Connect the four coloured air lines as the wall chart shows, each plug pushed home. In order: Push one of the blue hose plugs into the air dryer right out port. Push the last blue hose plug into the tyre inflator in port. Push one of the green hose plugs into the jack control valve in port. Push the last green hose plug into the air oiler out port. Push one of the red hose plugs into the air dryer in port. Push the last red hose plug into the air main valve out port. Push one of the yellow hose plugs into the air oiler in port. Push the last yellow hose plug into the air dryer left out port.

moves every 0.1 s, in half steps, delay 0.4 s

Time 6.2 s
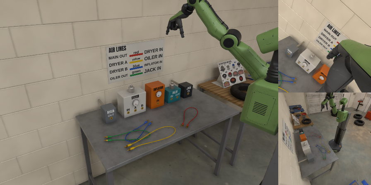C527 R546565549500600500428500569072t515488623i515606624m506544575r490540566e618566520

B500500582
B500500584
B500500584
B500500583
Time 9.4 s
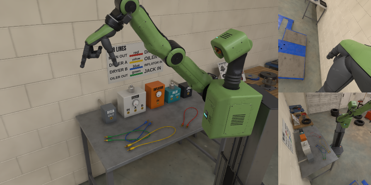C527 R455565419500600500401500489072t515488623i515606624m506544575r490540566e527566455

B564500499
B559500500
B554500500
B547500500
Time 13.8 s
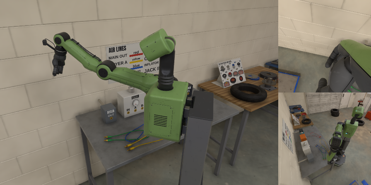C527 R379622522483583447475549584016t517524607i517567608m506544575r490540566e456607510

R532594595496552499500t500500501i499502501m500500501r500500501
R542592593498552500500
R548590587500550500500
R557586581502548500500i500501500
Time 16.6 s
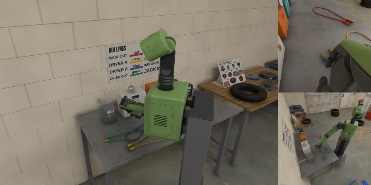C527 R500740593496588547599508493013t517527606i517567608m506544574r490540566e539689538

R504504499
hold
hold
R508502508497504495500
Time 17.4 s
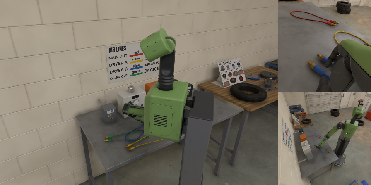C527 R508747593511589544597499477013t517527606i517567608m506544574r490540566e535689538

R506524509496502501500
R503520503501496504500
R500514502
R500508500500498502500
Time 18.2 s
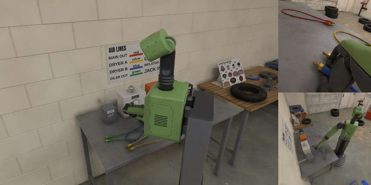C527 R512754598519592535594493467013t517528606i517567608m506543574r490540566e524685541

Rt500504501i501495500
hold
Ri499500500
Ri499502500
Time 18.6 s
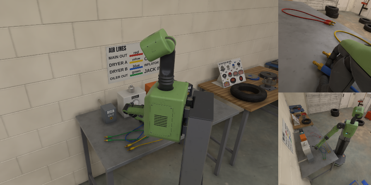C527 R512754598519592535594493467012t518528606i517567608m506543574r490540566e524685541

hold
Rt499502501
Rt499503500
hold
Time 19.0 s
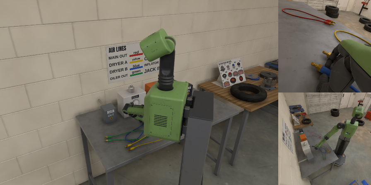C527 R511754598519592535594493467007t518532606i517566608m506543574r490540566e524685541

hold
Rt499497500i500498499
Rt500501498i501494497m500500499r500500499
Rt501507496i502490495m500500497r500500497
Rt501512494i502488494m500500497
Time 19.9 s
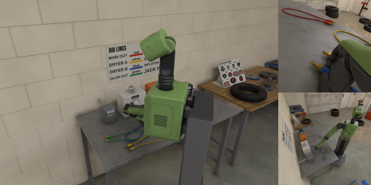C527 R512754598519592535594493467001t518536604i518561606m506543571r490540563e524686541

R500500500i502488494m500500497
Rm500500497r500501497
R500494500t502515492i502484491
R500482500501500498500i502483490m500501498r500501498
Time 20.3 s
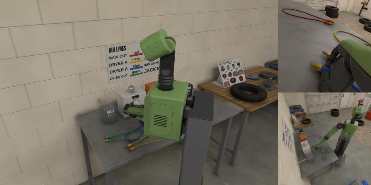C527 R512754598519592535594493467000t518537604i519561607m506543567r490541559e524686541

R501466506503492497500t503517491i502482489
R503454520504478499500t503516491i500483490m500501499r500501499
R506454532502460501500t503511494i500487493m500501499r500501499
R507462537500444502500t503507497i501492496m500501498r500501499
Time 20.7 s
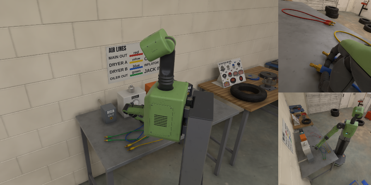C527 R512753598520592535594492467000t517537605i521561607m506544564r490542557e525686541

R507472535500440500500t502507497m500500499
R505480528500450498500
R502486518500468498500m500500501
R500494508500486498500
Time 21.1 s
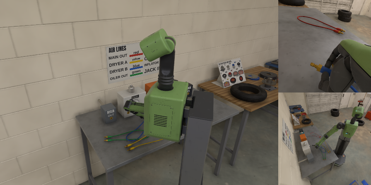C527 R512744604509591540600493493001t518537605i518560607m506545562r490543555e538685543

R499498502500496500500
hold
hold
hold
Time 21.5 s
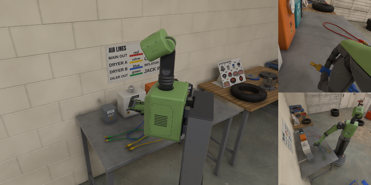C527 R512741608500591541598492519002t518536605i518561607m506545562r490543555e547683544

R500500502500498500500
R502504510497488497500
R507508519494476493500
R510510533491462490500
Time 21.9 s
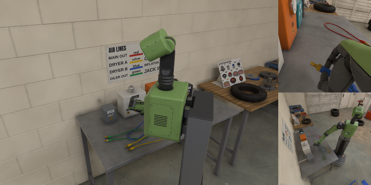C527 R512741608500591541598492519002t518536605i518561607m506545563r490543555e547683544

R508512541489454488500
R507514544491456488500t501509496i502491495
R501512545491460490500t501511495i502489494
R496510540495472495500t501513494i502487493
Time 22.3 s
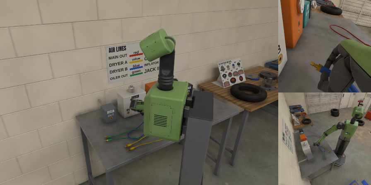C527 R514743613497593536591488539002t519536605i518561607m506545563r490543555e550682545

R490504535498486499500t501514492i502486491
R493500520500494500500t502516491i503484490
Rt502517490i503483489
hold
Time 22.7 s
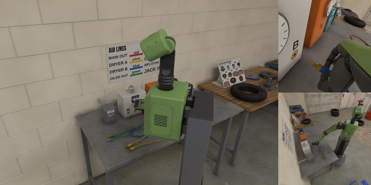C527 R514745622494595530578486561001t519537605i519560607m506545563r490543555e552679548

hold
Rt502515491i503484490
R500500500500500500500t501513493i502487492
Rt501509496i502490495m500500499
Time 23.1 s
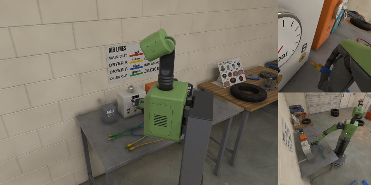C527 R513745623494595530577486562001t519537605i519560607m506545563r490543555e551679548

Rt501507497i502492496
hold
Rm500500501
hold
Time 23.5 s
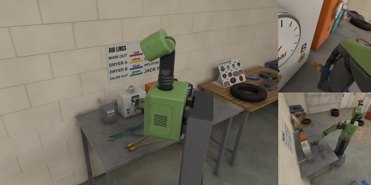C527 R513745624494595530577486562001t519537605i518560607m506545562r490543555e551679548

hold
hold
hold
hold
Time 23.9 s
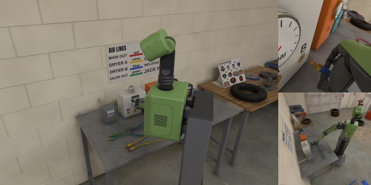C527 R513745624494595530577486562002t519536606i519560608m506545562r490543555e551679548

hold
hold
hold
R496500507498502500500
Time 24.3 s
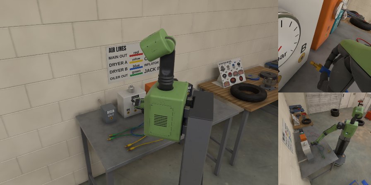C527 R513745624494595530577486562002t519536606i519560608m506545563r490543555e551679548

R492500516
R488500519496502501500
R490500517t500510495i501490494
R491498515499500502500t500511494i501489493
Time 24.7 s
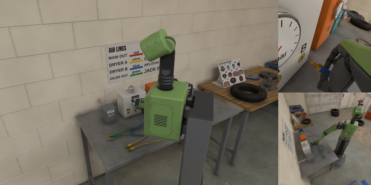C527 R513745624494595529577486562002t519536606i519560608m506545563r490543555e550679548

R493498512t501513493i502488492
R493498512t501514492i503487492
R491498513499500502500t501510495i502491495m500500499
R494498508t500507496i501492496
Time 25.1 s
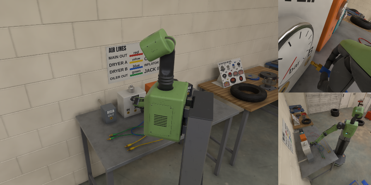C527 R510745628493596527578488561002t519536606i518560607m506545563r490543555e545679549

Rt501509495i501490494
Rt502512494i502489493
R499498502t502514492i502487492m500500501
R497498505502498501500t502516490i502484490
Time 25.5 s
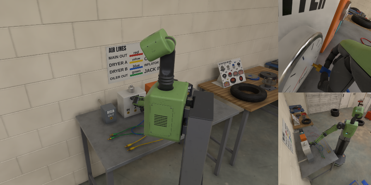C527 R509745630492596527578490561002t518536606i519560607m506545562r490543555e542678550

R494498510506498507500t503518489i504483489
R489496515510498514500
R482494519510498516500
R483494523510498514500
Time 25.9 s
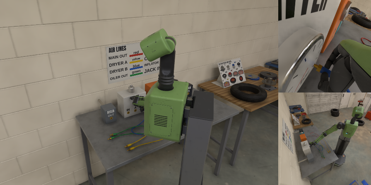C527 R509745630492596527578489561002t518536606i518560607m506545563r490543555e542678550

R481494523505498511500
R478494526
R482496525
R486498520
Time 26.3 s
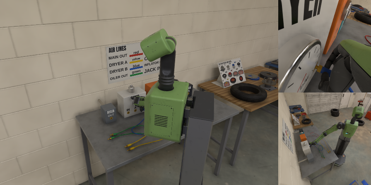C527 R508745632482593533579493561001t516537605i518560607m506545563r490543555e544678550

R494498510
R498498500502498500500
R501500496502498500500
R504500493
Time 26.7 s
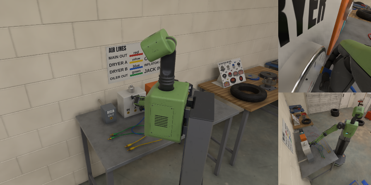C527 R506745634481592533579494561002t516536605i518560607m506545563r490543555e542678550

hold
hold
R503500495t502518489
R503500495500500500500
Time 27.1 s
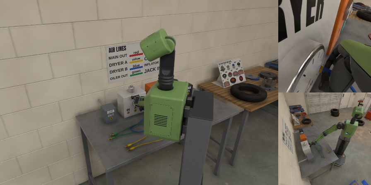C527 R507745633481592534578493562001t518537605i518560607m506545563r490543555e545678550

Rt501514492i503486492
Rt501505498i501495498
Rt500499500i499500500
Rt500497501i499502500
R501500498t500497500i500503499
Rt499496499i499504499
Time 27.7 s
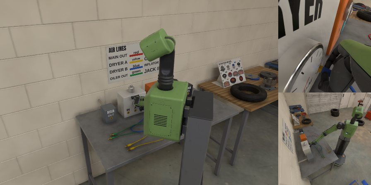C527 R507745633481592534578493562002t518537605i519561608m506545563r490543555e545678550

Rt499494501i499504500m500499505r500498504
Rm500498507r500497506
Rt500497500m500498508r500497507
Rt500499500m500500506r500499506
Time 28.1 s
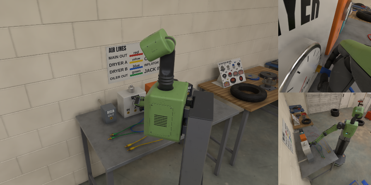C527 R507745633481592534578493562006t518533606i518563607m506545563r490543555e545678550

Rr500500504
R503492495501500498500m500500502r500500503
R505480488503500497500
R517464484506502492500m500500501r500500501
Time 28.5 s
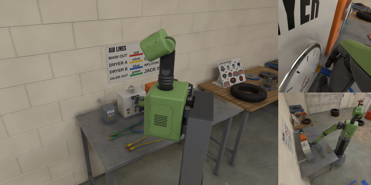C527 R507745633481592534578493562012t517528606i517567608m506543571r490540562e545678550

R530448480509506485500
R550428486512522483500
R566416492514542480500
R574414498516556482500
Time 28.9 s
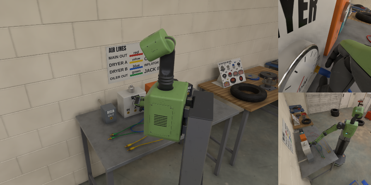C527 R508742631483592536578491561013t517527607i517567608m506543574r490540566e550677550

R572418501517560485500
R560436500516552488500
R545454499511538493500
R527474500507520496500
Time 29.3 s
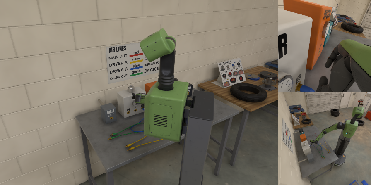C527 R520726629503589546587475543013t517527607i517567608m506543574r490540566e554671554

R510488500501508498500
hold
hold
hold
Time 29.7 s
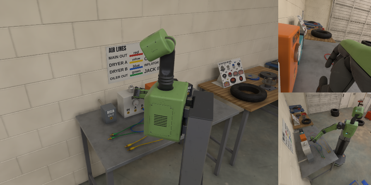C527 R532714630525583550594466509013t517527607i517567608m506543574r490540566e552668557

B492500501
B477500504
B461500507
B451500509
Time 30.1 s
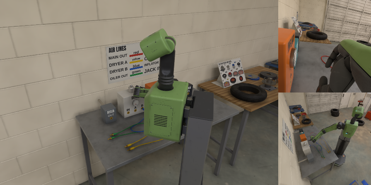C527 R532714629526583549594466509013t517527607i517567608m506543574r490540566e551668557

B444499511
B442499512
B447499510
B456500507
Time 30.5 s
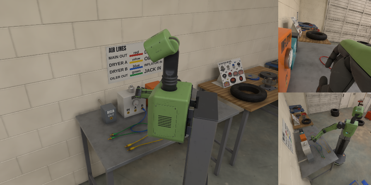C527 R543714625525583549593466510013t517527607i517567608m506543574r490540566e563668553

B469500505
B484500502
hold
hold
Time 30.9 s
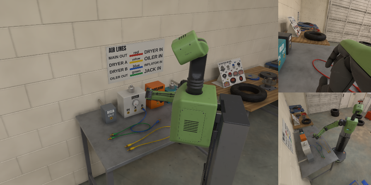C527 R557714619523583550593466513013t517527607i517567608m506543574r490540566e581668547

hold
hold
hold
R502502500
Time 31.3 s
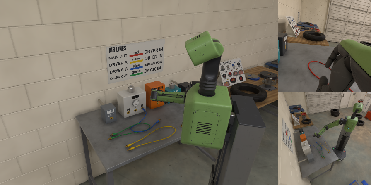C527 R562714617523583550593466513013t517527607i517567608m506543574r490540566e584668546

R498514500e500514500
R496532499e500532500
R498546500e500546500
R500552500e500548498
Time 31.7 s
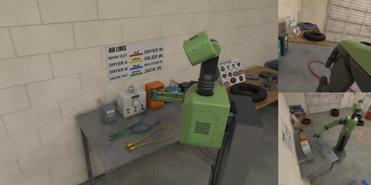C527 R562714617523583550593466513013t517527607i517567608m506543574r490540566e584668546

R500552500e500548498
R500546500e500546500
R498532500e500536502
hold
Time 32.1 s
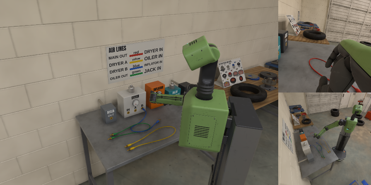C527 R562723617523583550593466513013t517527607i517567608m506543574r490540566e584676546

hold
hold
hold
hold
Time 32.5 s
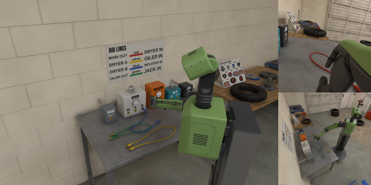C527 R562730617523583550593466513013t517527607i517567608m506543574r490540566e584684546

R482494492502512508500
R461488483505524519500
R433498480505532530500
R419514481503536536500
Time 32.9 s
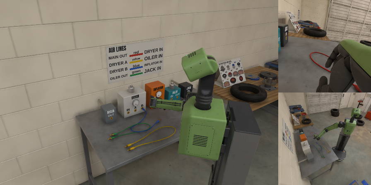C527 R562730617523583550593466513013t517527607i517567608m506543574r490540566e584684546

R433522486496544532500
R456524488487548522500
R471524476477546514500
R473528459474542511500
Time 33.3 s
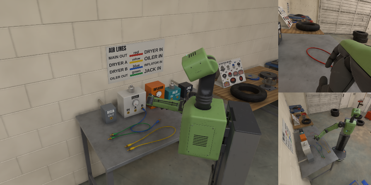C527 R551729614518585549598482495013t517527607i517567608m506543574r490540566e571686545

R471542441478530503500
R471552435485514498500
R481550449493500496500
R491538473500492498500
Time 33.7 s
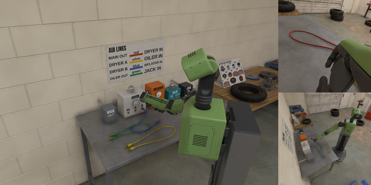C527 R542735610519593532593494464013t517527607i517567608m506543574r490540566e550680545

R498522490
hold
R500500500
hold
